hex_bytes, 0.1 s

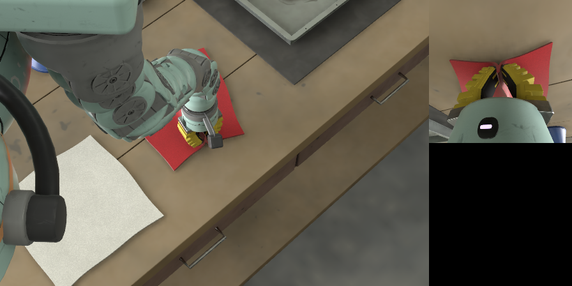R -37 1236 753, 0 100 0, -86 0 -50, 5. Camera 1259, -1 86 51, 100 1 0

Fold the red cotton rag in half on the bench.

8127FC74981682E802EEA
